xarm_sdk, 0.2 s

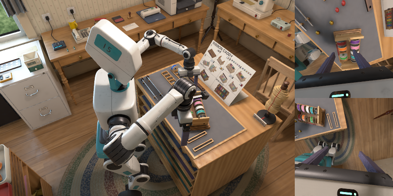R 326 -297 416, 0 0 -100, 0 -100 0, 128. L 486 136 178, 0 -29 -96, 100 0 0, 74. Base. Camera 174 -797 1212, 3 66 -75, 99 -11 -6
right.set_servo_cartesian([325.9, -296.5, 415.9, -179.9, 0.0, 0.0])
right.set_gripper_position(850)
left.set_servo_cartesian([486.1, 135.8, 177.6, 179.9, 16.9, 89.9])
left.set_gripper_position(492)
base.move(0.0, 0.0, 0.0)

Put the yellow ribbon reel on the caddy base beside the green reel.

right.set_servo_cartesian([326.0, -295.6, 416.4, -180.0, 0.0, 0.0])
left.set_servo_cartesian([496.8, 192.0, 174.0, 180.5, 13.5, 94.7])
base.move(0.1, -0.1, 0.0)
